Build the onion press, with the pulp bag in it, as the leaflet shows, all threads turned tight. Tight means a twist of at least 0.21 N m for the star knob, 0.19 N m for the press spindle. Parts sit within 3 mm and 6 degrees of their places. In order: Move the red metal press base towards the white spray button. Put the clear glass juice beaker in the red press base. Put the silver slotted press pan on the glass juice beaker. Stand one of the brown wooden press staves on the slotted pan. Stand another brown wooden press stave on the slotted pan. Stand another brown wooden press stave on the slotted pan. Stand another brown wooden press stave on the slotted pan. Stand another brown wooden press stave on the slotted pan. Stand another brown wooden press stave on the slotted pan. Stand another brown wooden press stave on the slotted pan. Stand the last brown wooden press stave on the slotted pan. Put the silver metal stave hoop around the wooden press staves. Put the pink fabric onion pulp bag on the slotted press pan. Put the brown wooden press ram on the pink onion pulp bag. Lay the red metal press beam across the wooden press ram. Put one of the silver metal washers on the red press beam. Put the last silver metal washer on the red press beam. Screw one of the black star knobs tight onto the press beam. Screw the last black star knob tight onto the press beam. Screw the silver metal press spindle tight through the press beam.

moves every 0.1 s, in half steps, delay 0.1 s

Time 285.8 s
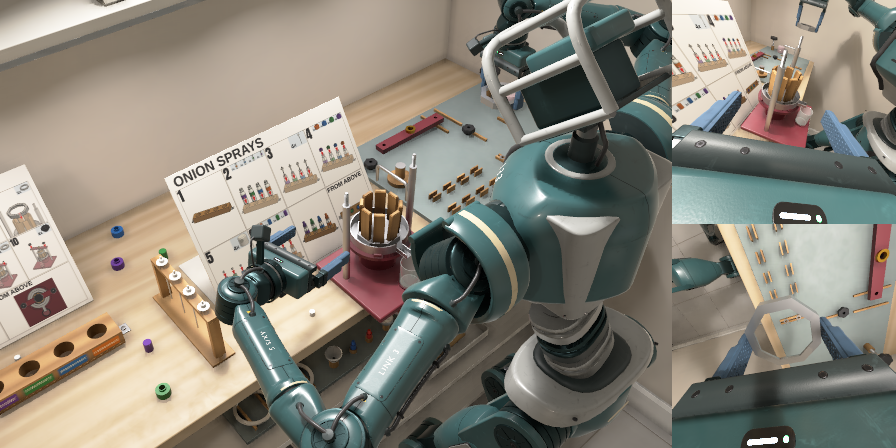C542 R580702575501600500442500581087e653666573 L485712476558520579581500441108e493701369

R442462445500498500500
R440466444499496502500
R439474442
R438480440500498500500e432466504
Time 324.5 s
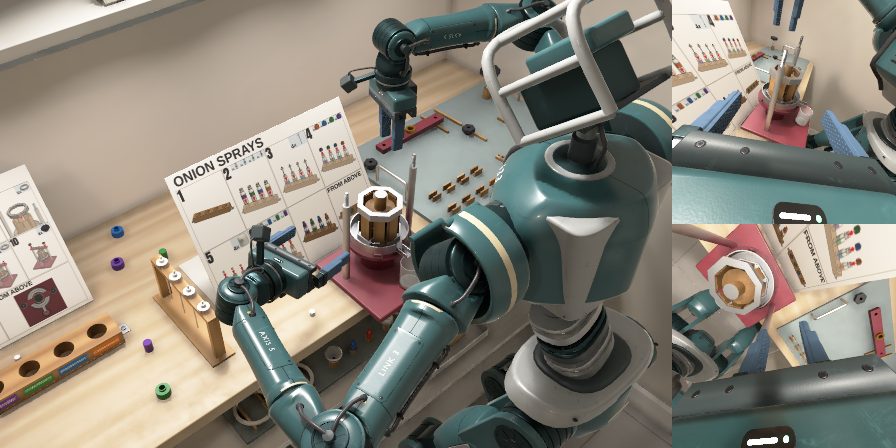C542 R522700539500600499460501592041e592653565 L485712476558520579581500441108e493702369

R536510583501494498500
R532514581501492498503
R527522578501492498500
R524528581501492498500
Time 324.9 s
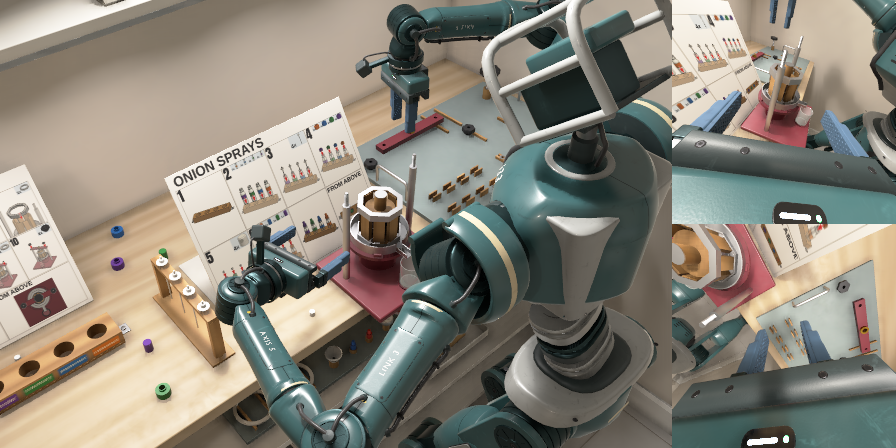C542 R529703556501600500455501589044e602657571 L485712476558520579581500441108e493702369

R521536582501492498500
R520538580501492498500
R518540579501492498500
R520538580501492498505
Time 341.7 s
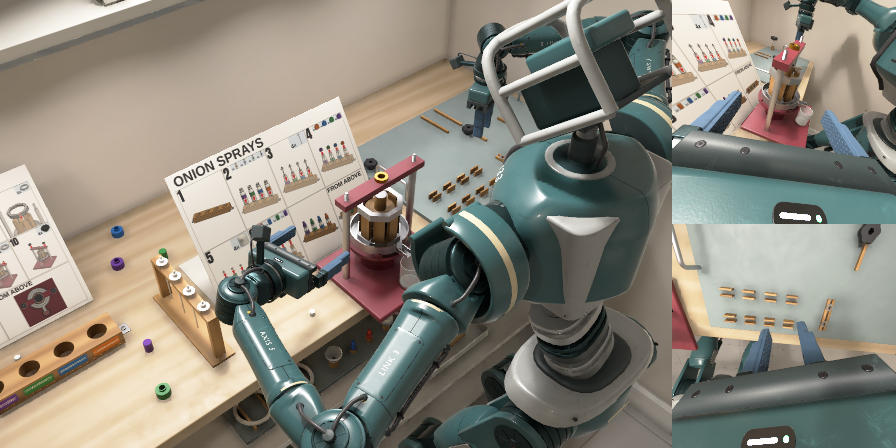C542 R577727581500600499556501583035e654669573 L485712476558520579581500441108e493702369

R552552547500526500500
R550556543500524500500
R545558539500522500500
R536558532500518500500
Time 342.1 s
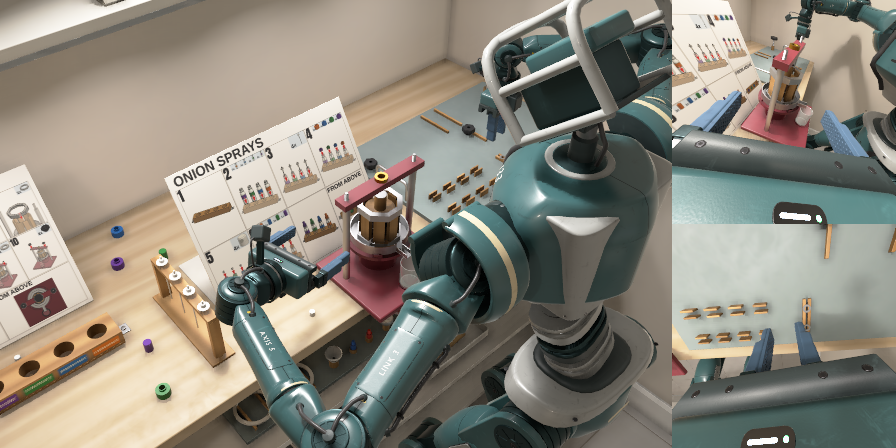C542 R588739591500600499570501572030e661675570 L485712476558520579581500441108e493702369

R528556526500514500500
R520552516501508498503e504508498
R512544510
R505524507502500501496
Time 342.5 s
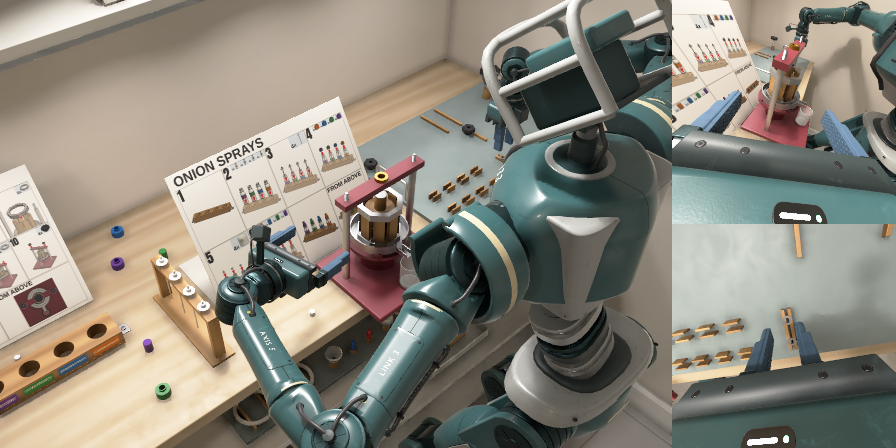C542 R594750596500600499576500565033e662677570 L485712476558520579581500441108e493702369

hold
hold
R498500499
hold
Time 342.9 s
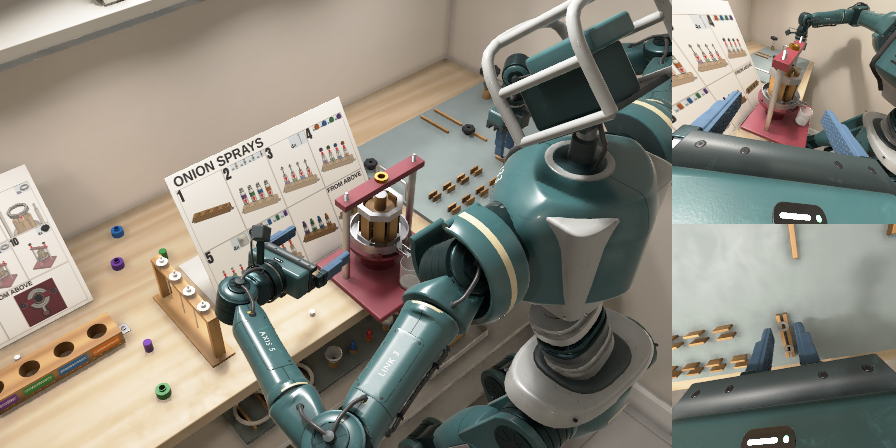C542 R594752596500600500576501565029e662678570 L485712476558520579581500441108e493702369

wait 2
R500502500500500500503
R500506500500502500497
R500512500
R501516498500502500496
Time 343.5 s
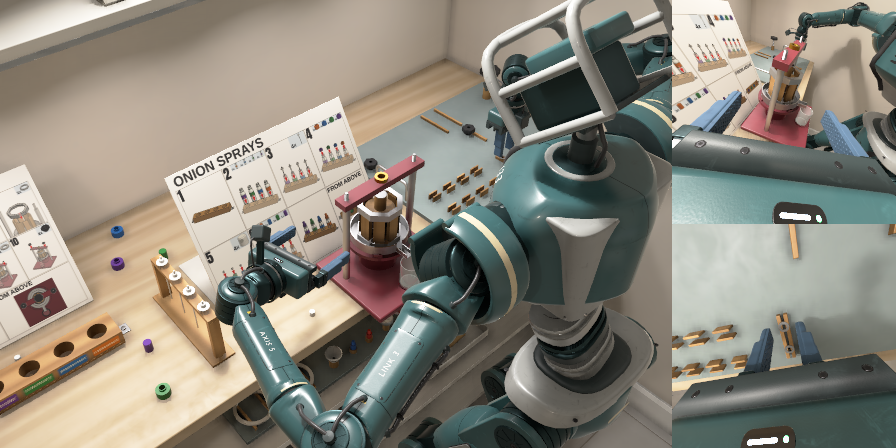C542 R594753596500600500576501565026e662678570 L485712476558520579581500441108e493702369

R501518498
R501516498
R500514500
R500510500500502500500
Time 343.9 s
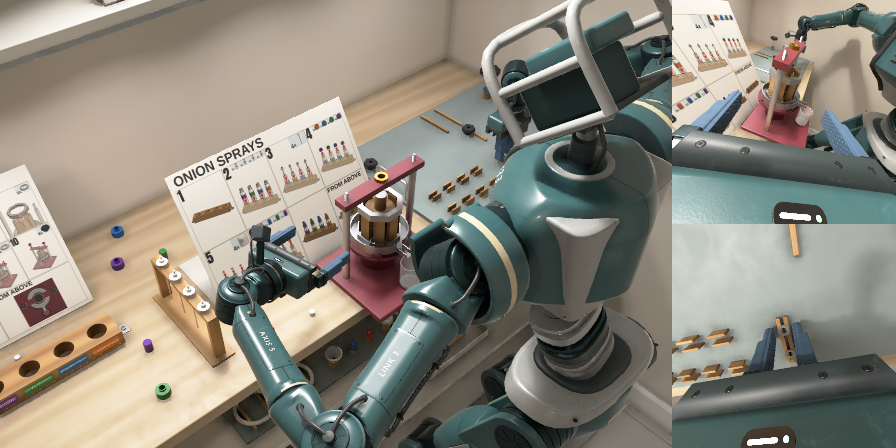C542 R594757596500600499577501564024e661679570 L485712476558520579581500441108e493702369

hold
R500502500500500500503
hold
hold
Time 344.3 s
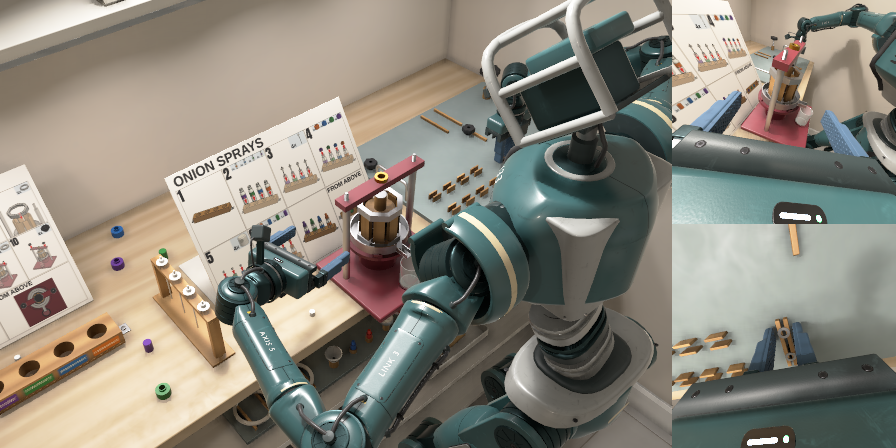C542 R594758596500600499577501564027e661679570 L485712476558520579581500441108e493702369

R500500500500500500496
hold
hold
R500500500500500500497
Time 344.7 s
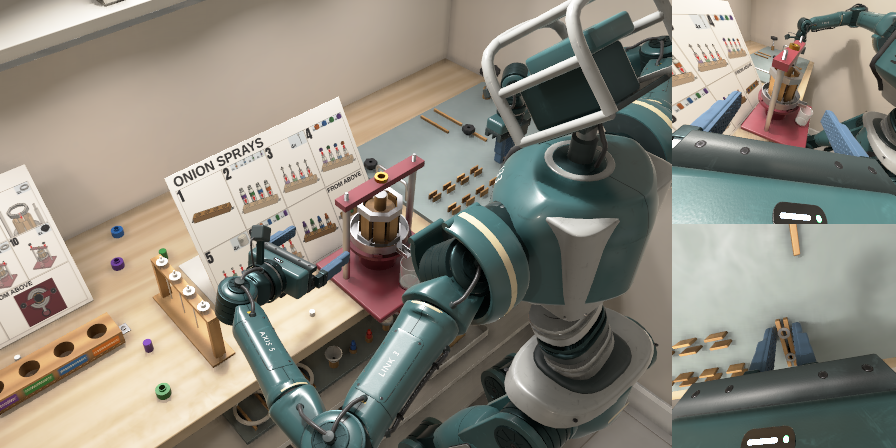C542 R594758596500600499577501564023e661679570 L485712476558520579581500441108e493702369

hold
R500500500500500500497
hold
R502500501500500500497
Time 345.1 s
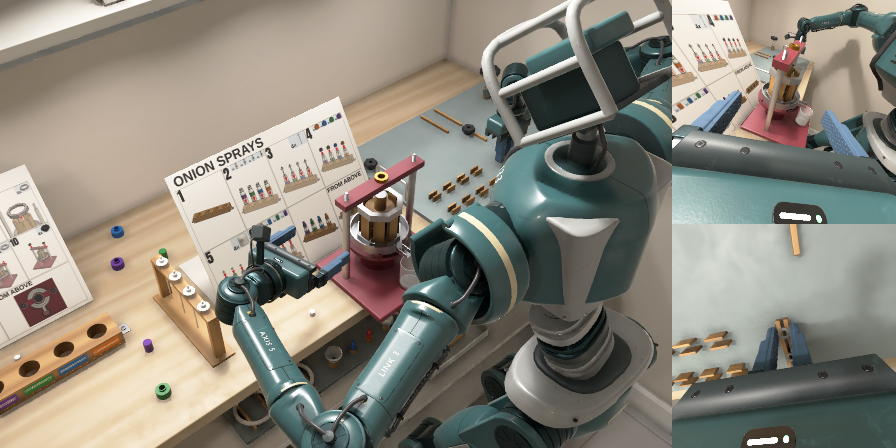C542 R594758596500600499577501564017e661679570 L485712476558520579581500441108e493702369

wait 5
R500498500
R500496500
R500492500
R500488500
R500484500
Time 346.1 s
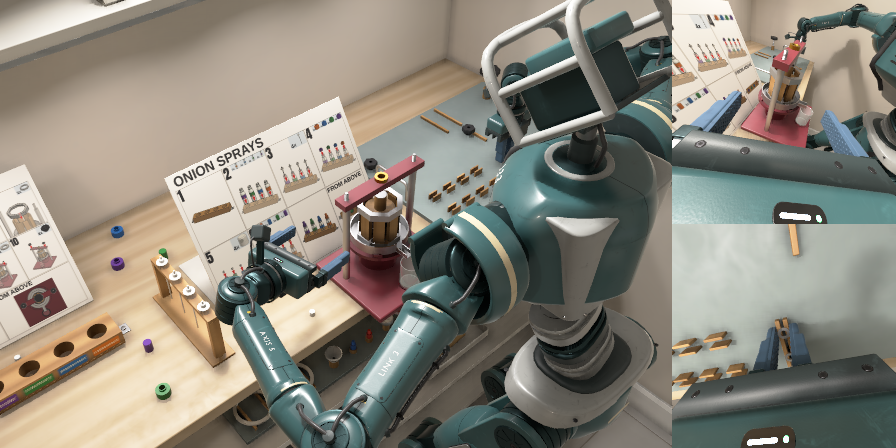C542 R594758596500600499577501564016e661679570 L485712476558520579581500441108e493702369

R500484500
R498488499
R498496499500500500497
R500498500
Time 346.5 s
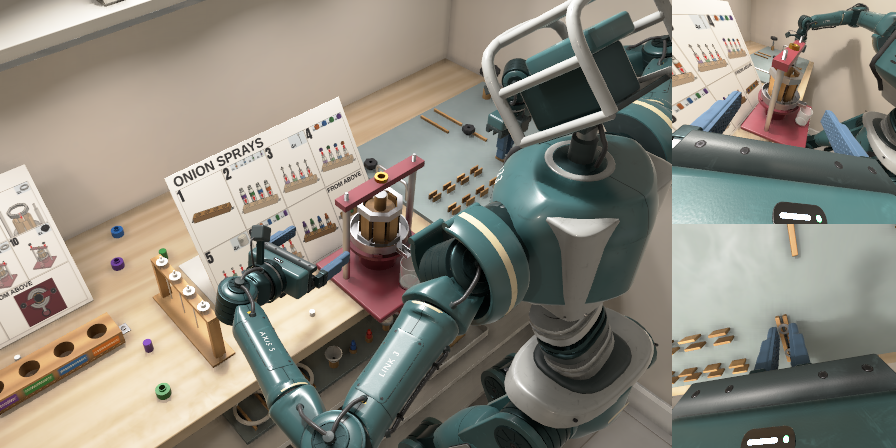C542 R594755596499600500577501564014e662679570 L485712476558520579581500441108e493702369

R501500498500500500497
hold
R500500500500500500497
hold
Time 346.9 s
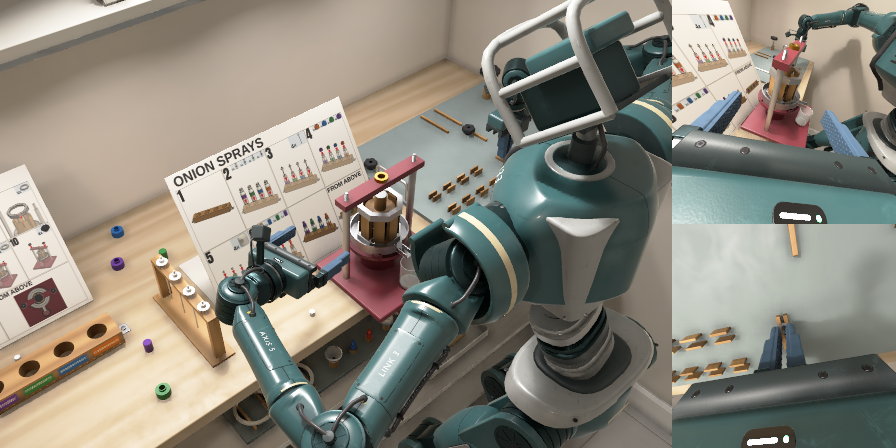C542 R594755596499600500577501564004e662679570 L485712476558520579581500441108e493702369

hold
R500500500500488500500
R500500500500474500508
R500500500500460500500
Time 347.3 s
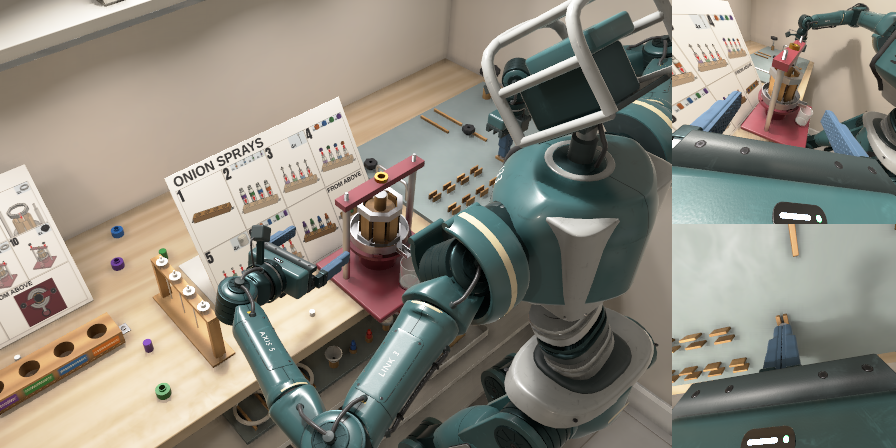C542 R594755596499600500573501568001e662679570 L485712476558520579581500441108e493702369

R500500500500450500504
R500500500500442500500e496494502
R500500500500438500505
R500498500500434500500
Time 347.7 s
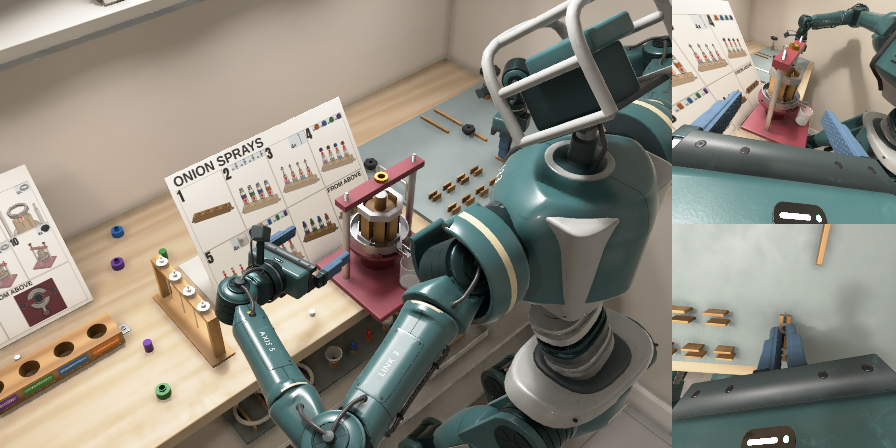C542 R594755596500600499543501590013e662678570 L485711476558520579581500441108e493701369

R500500500500434500504
R500500500500436500500
R500500500500436500504
R500498500500436500500
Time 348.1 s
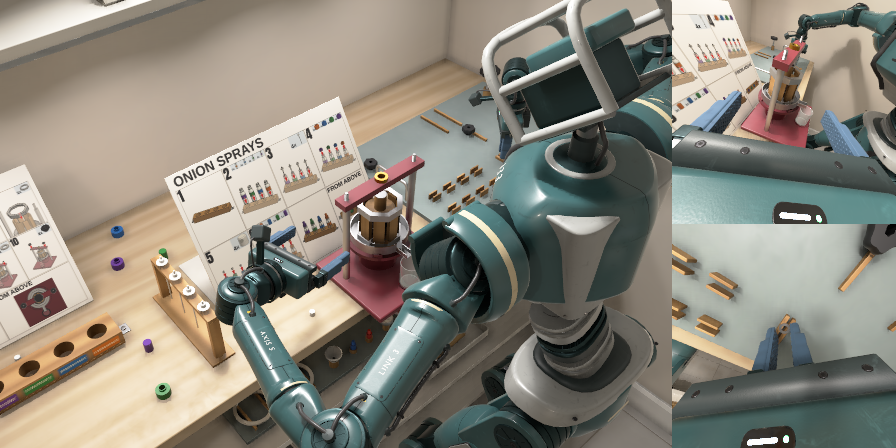C542 R594755596500600499497501600022e662678570 L485712476558520579581500441108e493701369

R500498500500436500503
R500500500500438500500
R500500500500444500500e497494500
R500500500500456500500
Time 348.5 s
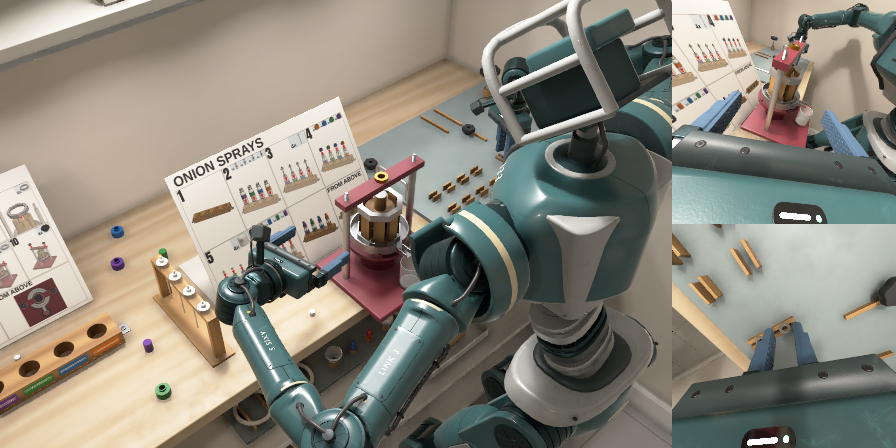C542 R594754595500600499453501588025e662678570 L485712476558520579581500441108e493702369

R500498500500468500500
R500500500500482500500
R500500500500494500505
hold
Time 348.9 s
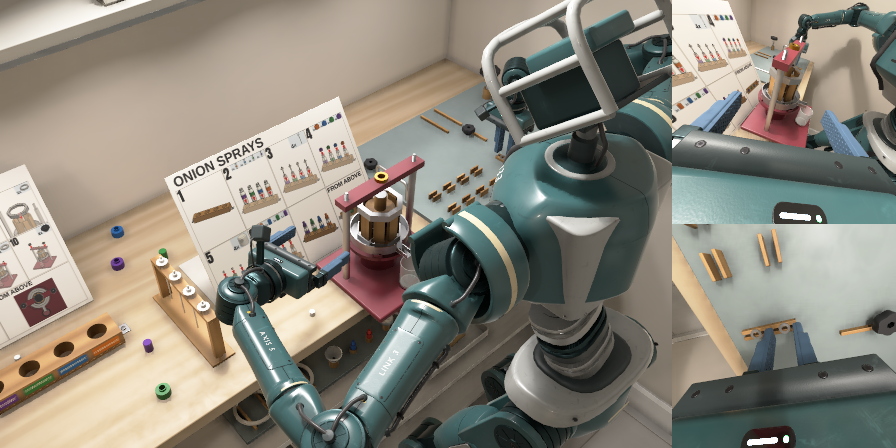C542 R594754595500600500436500577025e662678570 L485712476558520579581500441108e493702369

hold
R500500500500500500497
hold
hold
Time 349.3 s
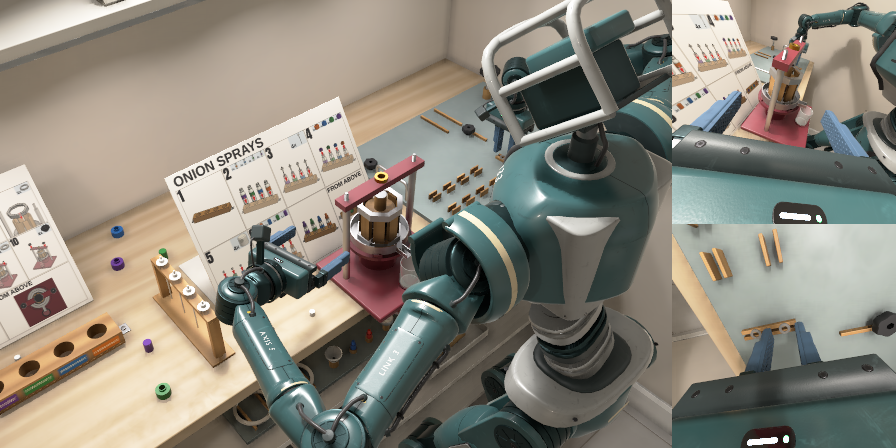C542 R594754595500600500436501577027e662678570 L485712476558520579581500441108e493702369

hold
R500502500
R500504500500500500497
R500506500
R499508502
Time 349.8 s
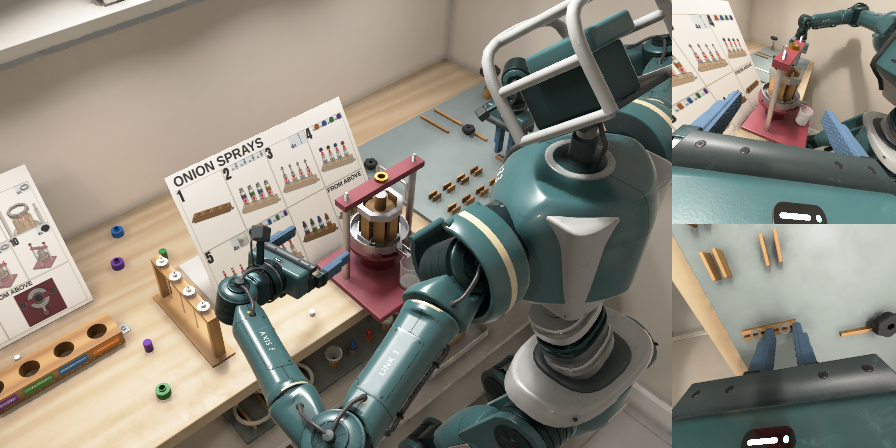C542 R594755595500600500436501577024e662678570 L485712476558520579581500441108e493702369

R499510502
R502510501
R502508501
R500506500500500500503
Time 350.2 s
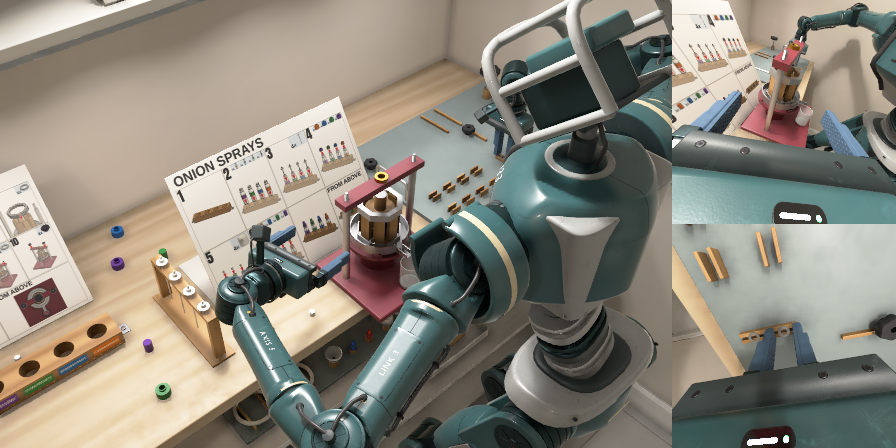C542 R594757596500600500436501577024e661679570 L485712476558520579581500441108e493702369

hold
R500502500500500500497
R500502500
hold
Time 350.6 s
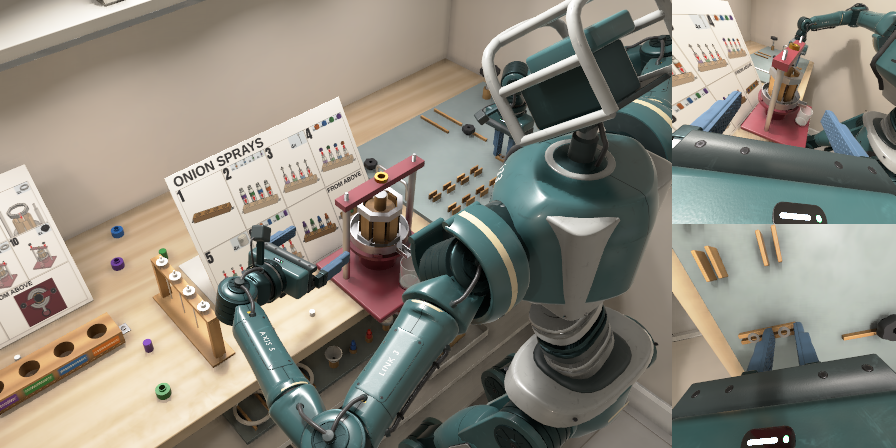C542 R594757596500600500436500577024e661679570 L485712476558520579581500441108e493702369

hold
hold
R500502500500500500496
hold
R500502500500500500496
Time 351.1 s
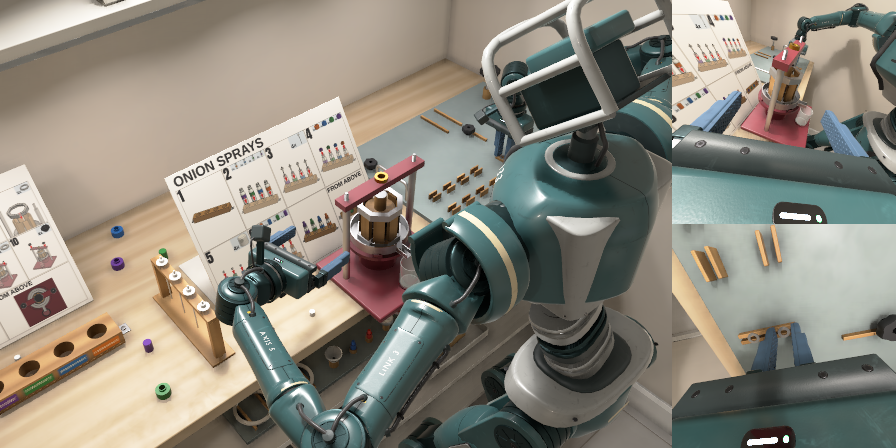C542 R594757596500600500436500577020e661679570 L485712476558520579581500441108e493702369

hold
R500502500500500500496
hold
hold
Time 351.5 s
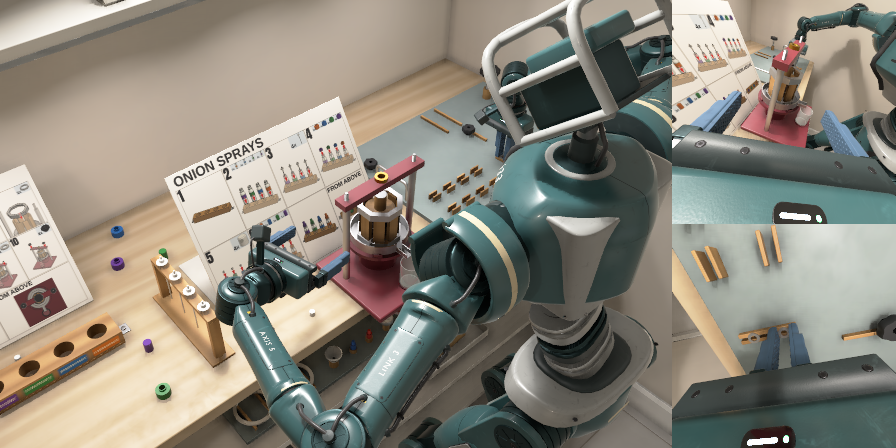C542 R594757596500600500436500577015e661679570 L485712476558520579581500441108e493702369

hold
R500502500500500500496
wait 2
R500500500
R500498500
R500494500
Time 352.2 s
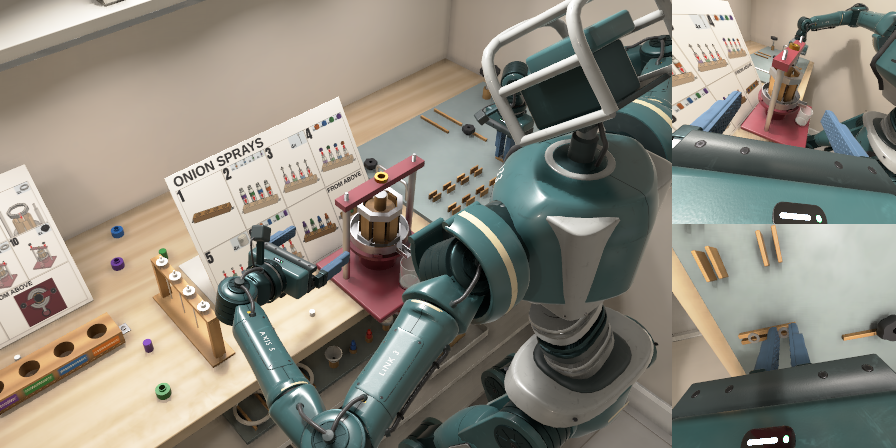C542 R594757596501600500436501577014e661679570 L485712476558520579581500441108e493702369

R500490500
R500490500
R500492500
R500494500
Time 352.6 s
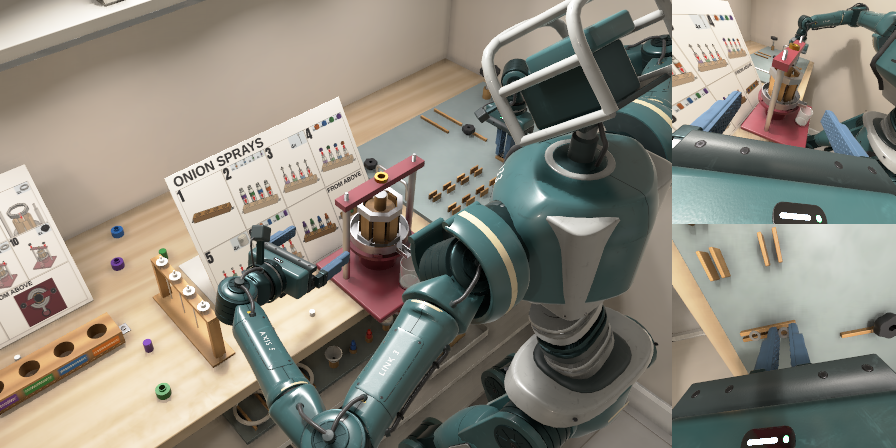C542 R594755596500600500436500577014e662678570 L485712476558520579581500441108e493702369

R500494500
hold
hold
hold
R498480499
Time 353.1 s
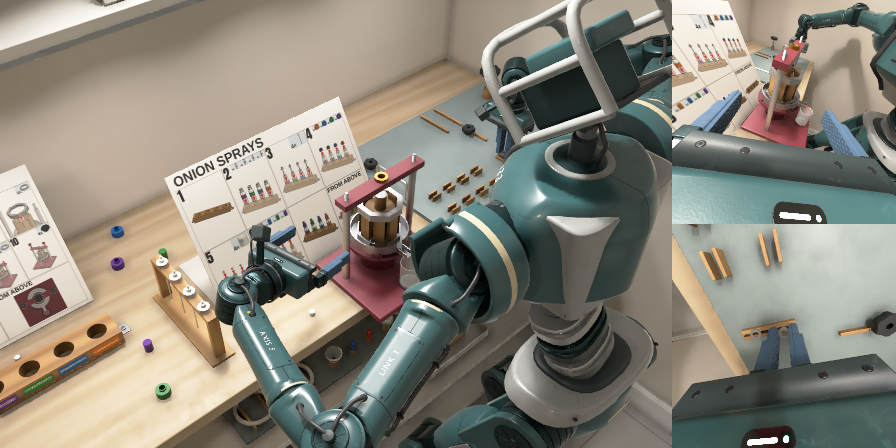C542 R594754596500600500436500577014e662678570 L485712476558520579581500441108e493702369

R495458496
R486444491
R481442485
R471442476
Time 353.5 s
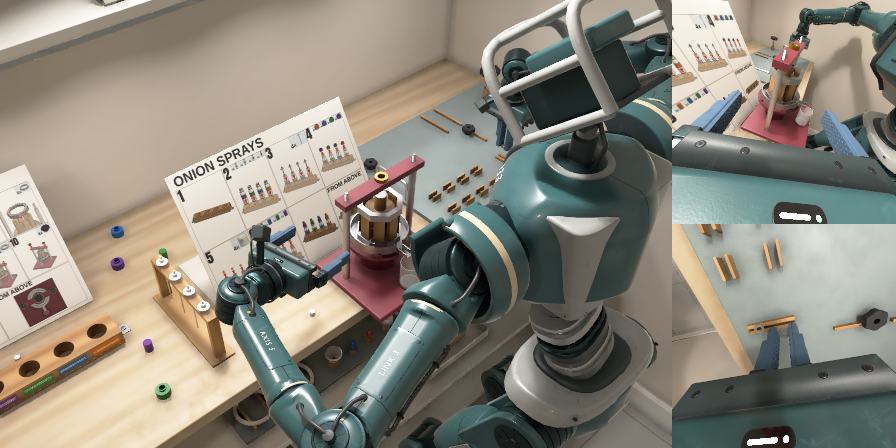C542 R592745594500600500436500577014e662676570 L485712476558520579581500441108e493702369

R461442466e478474508
R452444458
R448446453
R447450451
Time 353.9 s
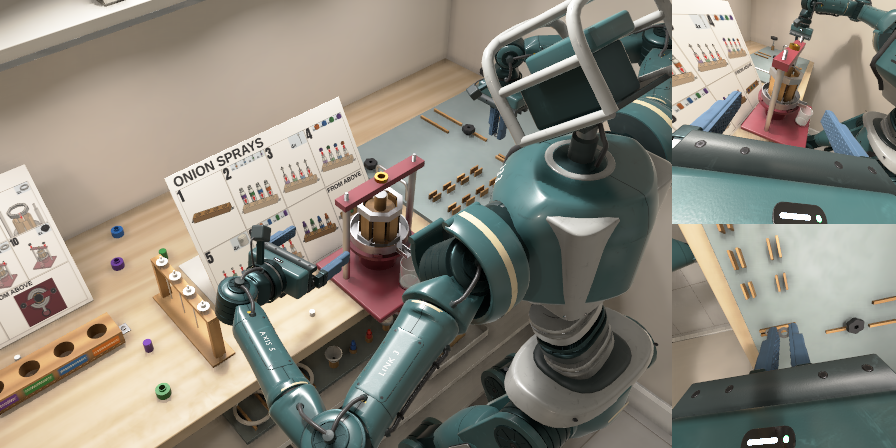C542 R585735588500600500436500577014e658672571 L485712476558520579581500441108e493702369

R445448450
R444448449
R444448449e447464508
R445448450
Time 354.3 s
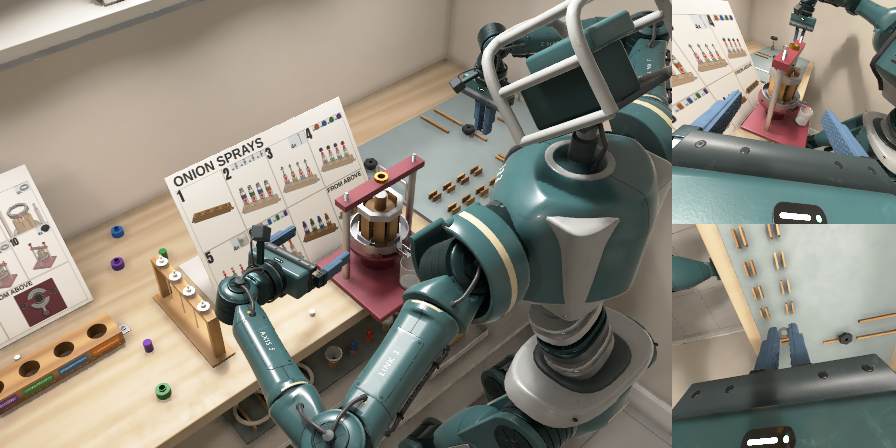C542 R572722576500600500436500577014e646664574 L485712476558520579581500441108e493702369

R448448450
R446448449
R445450450
R445454450e441462493
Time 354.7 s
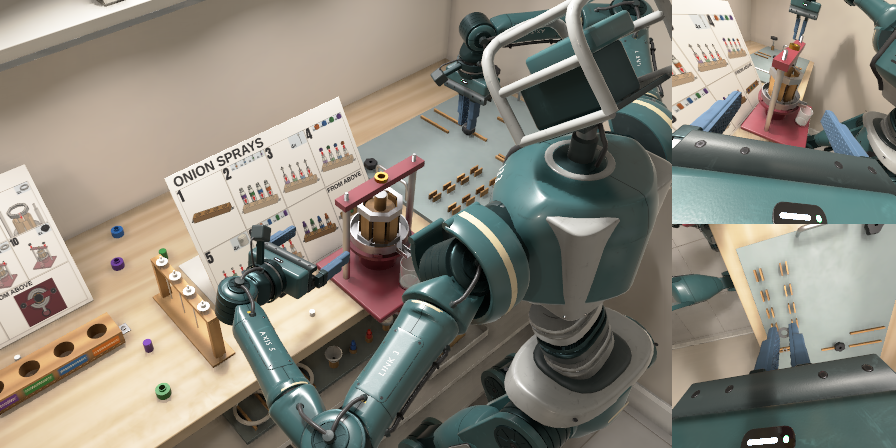C542 R561711565501600500436500577014e634657574 L485712476558520579581500441108e493702369

R446456446
R446460443
R446464440502500501500
R445470437
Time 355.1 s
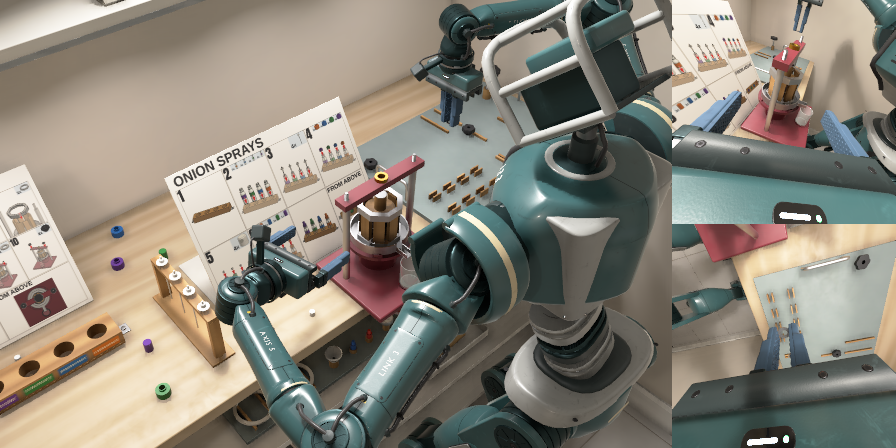C542 R549702554501600500436500577014e621650572 L485712476558520579581500441108e493702369

R447472436500500503500
R445472435500500503500e437468472
R447472436
R445474435502500501500
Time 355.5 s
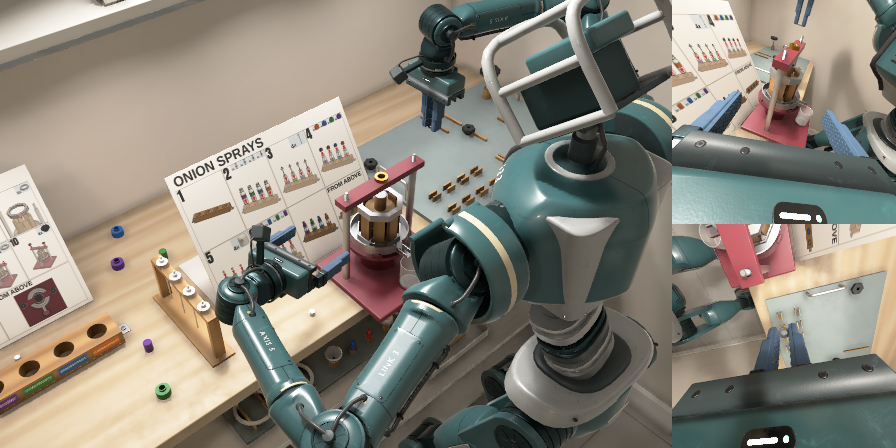C542 R538696540500600501436499577014e607644566 L485712476558520579581500441108e493702369

R445478435
R443482433
R441488434500500503500
R439494435
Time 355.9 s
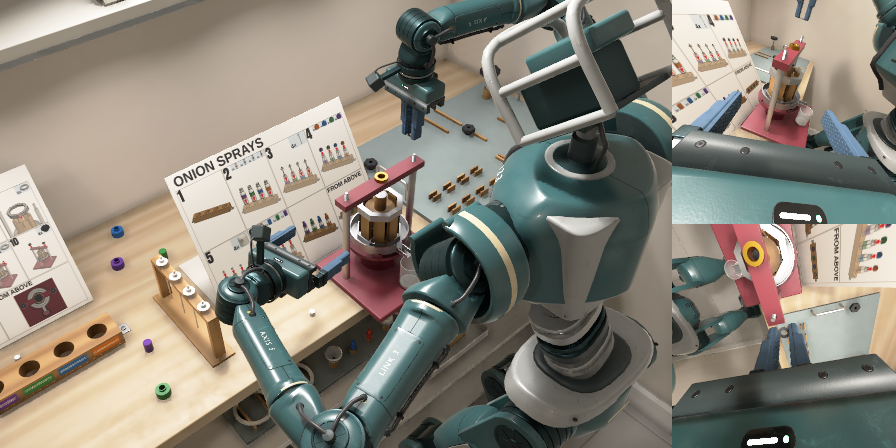C542 R526692526499600502436498577014e592640558 L485712476558520579581500441108e493702369

R440498438
R437500438e436496443
R437502438
R438504440
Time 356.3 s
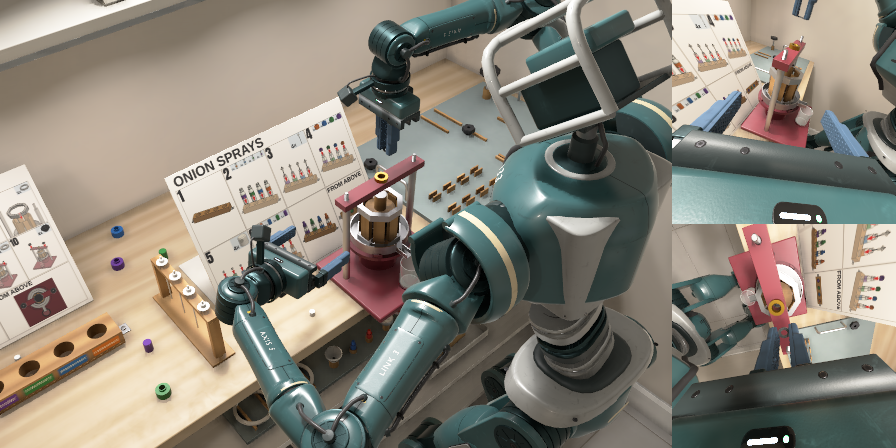C542 R513691513499600502436498577014e579640546 L485712476558521579581500441108e493702369

R441506442
R448514450
R456520459
R466528469
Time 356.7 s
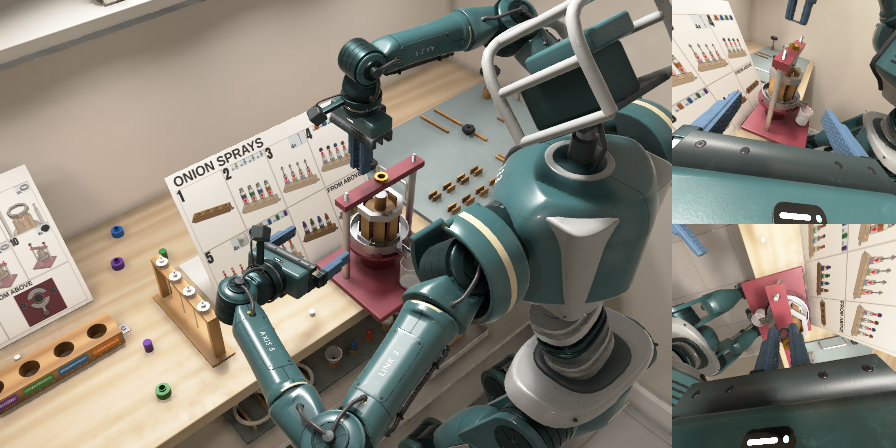C542 R503693502499600502436498577014e570642537 L485712476558520579581500441108e493702369

R475530480
R488520490
hold
hold
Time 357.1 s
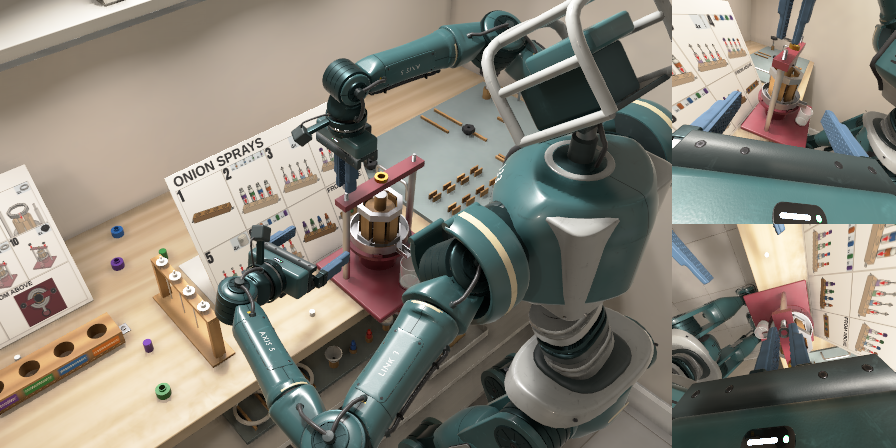C542 R497698497498600502436497577014e565646532 L485712476558520579581500441108e493702369

hold
R500500500
R500502500
R500504500
R500504500
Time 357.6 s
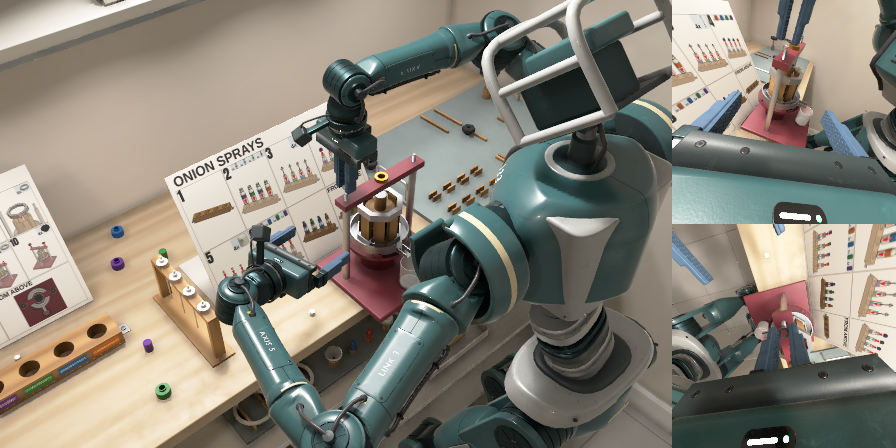C542 R497698497498600502436497577014e565646532 L485712476558520579581500441108e493702369

R500506500
R500506500
R500506500
R500506500
